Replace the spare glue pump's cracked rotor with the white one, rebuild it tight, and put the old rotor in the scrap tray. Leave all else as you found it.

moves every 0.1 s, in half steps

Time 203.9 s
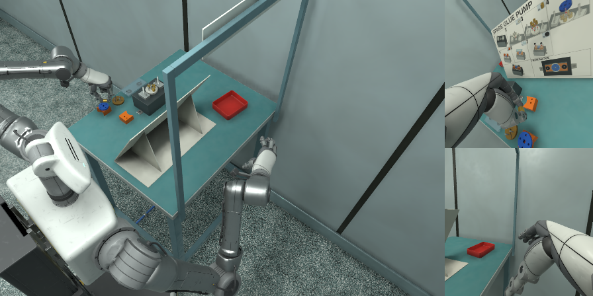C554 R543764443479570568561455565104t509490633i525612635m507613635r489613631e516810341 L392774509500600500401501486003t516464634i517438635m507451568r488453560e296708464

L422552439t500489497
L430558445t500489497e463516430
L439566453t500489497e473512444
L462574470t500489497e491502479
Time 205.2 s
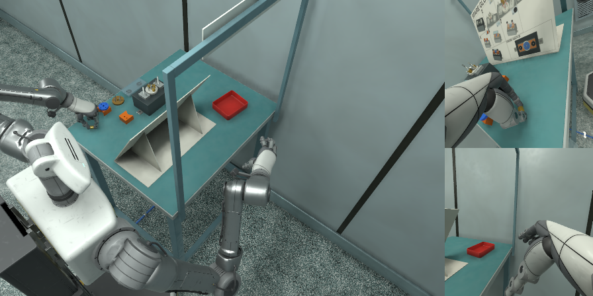C554 R543764443479570568561455565104t509490633i525612635m507613635r489613631e516810341 L377801498500600499401500487003t516464634i517438636m507451568r488453560e289709452

Lt500490497
Lt500490497
Lt500490497
Lt500490497
Lt500492498i502508497
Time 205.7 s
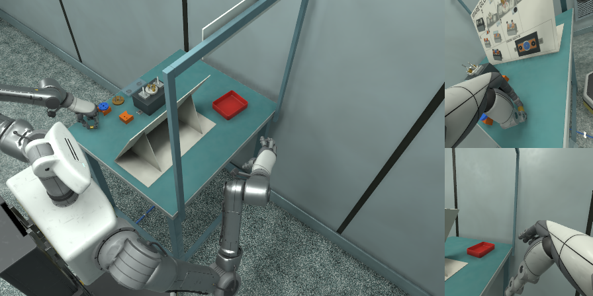C554 R543764443479570568561455565104t509490633i525612635m507613635r489613631e516810341 L377801498500600499401500487003t516464634i517438636m507451568r488453560e289709452

Lt500497499i501503499
Lt500501500i500499500
hold
Li499499500
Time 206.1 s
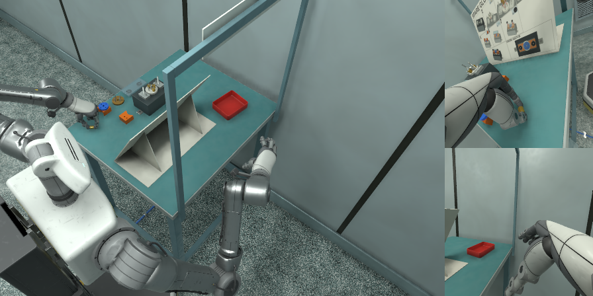C554 R543764443479570568561455565104t509490633i525612635m507613635r489613631e516810341 L377801498500600499401500487006t516466634i517436636m507451568r488453560e289709452

Lt500501500i500499500
Lt499503500i499497500
Lt499507500i499491500m500501503r500501503
L501492498t499508500i499489500m500502505r501503507
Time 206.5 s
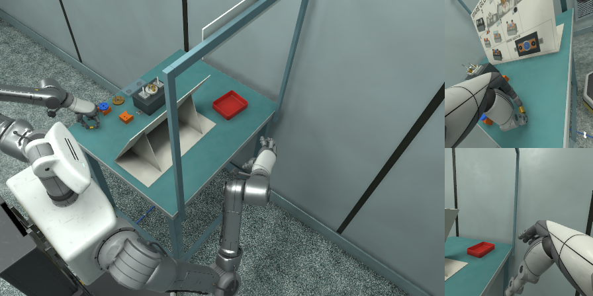C554 R543764443479570568561455565104t509490633i525612635m507613635r489613631e516810341 L377801498500600499401500487013t515470634i516430636m507452570r488454562e289709452

L499474497503504499500t499504500m499501508r501503507
L500460496506510501500i500498500m499500505r500502507
L499464493518532501500m500500503e491514484
L498478492530556498500m500500502r500500503e490522485
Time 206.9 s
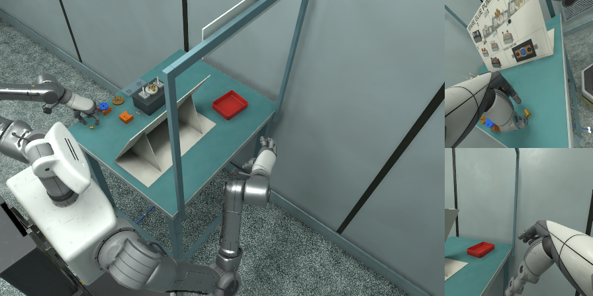C554 R543764443479570568561455565104t509490633i525612635m507613635r489613631e516810341 L377795498500600506400500498018t515473634i516425636m507453576r489457570e287710449

L495488493537568495500m500500502e490526485
L495494493538570493500m500500502e492518489
L495496493536568488500m500500502e497508494
L492498493533568482500m500500502e502494501
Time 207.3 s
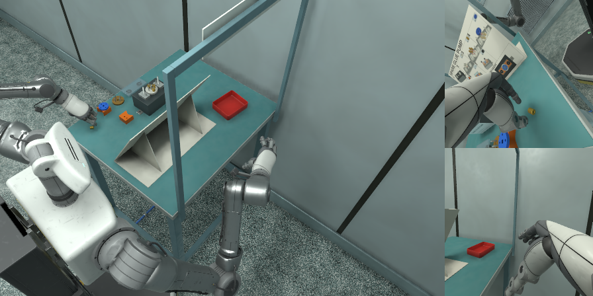C554 R543764443479570568561455565104t509490633i525612635m507613635r489613631e516810341 L376793498519593532414500552017t515473634i516425636m507453578r489456571e285714445

L490498497530570478500m500500502e500506504
L489498499528570474500
L490500501524570470500
L490502501520568468500
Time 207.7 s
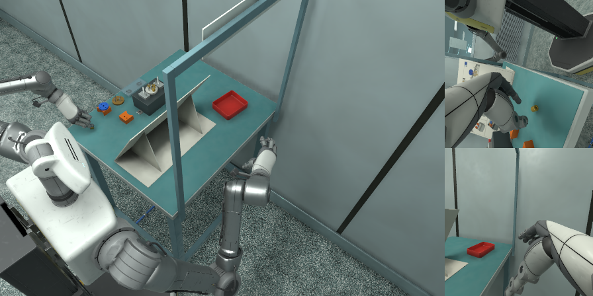C554 R543764443479570568561455565104t509490633i525612635m507613635r489613631e516810341 L375793498554578530451500587017t515473634i516426636m507454580r489456571e285720446

L491502504516570467500
L493502505511566467500
L496500503504540480500
L498500499501514494500
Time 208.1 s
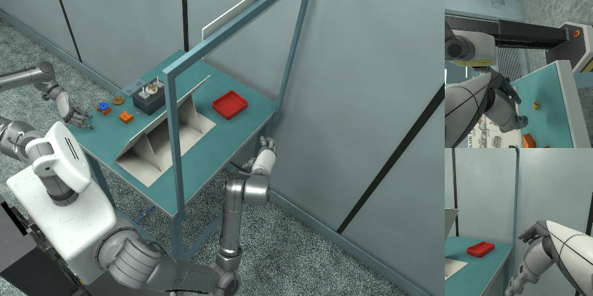C554 R543764443479570568561455565104t509490633i525612635m507613635r489613631e516810341 L375793498576564510486500599017t515473634i516426636m507454580r489456571e288725455

hold
hold
L501498498500500500500
hold
